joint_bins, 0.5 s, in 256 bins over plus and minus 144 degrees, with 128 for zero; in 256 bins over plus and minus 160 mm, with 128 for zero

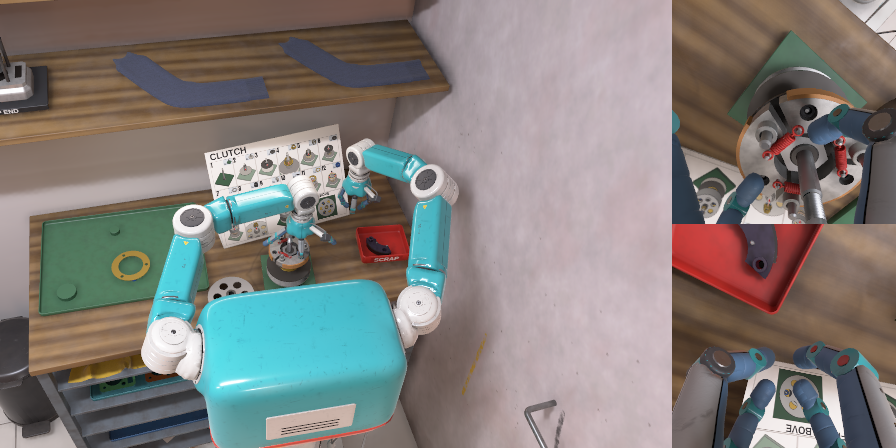R joints 106 47 -118 69 125 -66 -41, 576 -269 127, 0 1 -100, 34 94 1, 24, tips 0 -19 123, 19 0 123, 0 19 123, -19 0 123. L joints 95 10 -71 72 -91 92 -107, 431 -77 147, 0 0 -100, -99 12 0, 48, tips 0 31 111, 96 0 109, 0 -31 112, -94 0 110. Torso joints 413. Base. Camera -672 176 1555, 63 -20 -75, -21 -97 9

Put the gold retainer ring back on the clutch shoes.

128 128 128 128 128 128 128 50 128 128 128 128 128 128 128 128 128 128 128 128 129 128 129 128 129 129 128 98 128 128 128 128 128 128 128 128 128 128 128 128 128 128 128 128
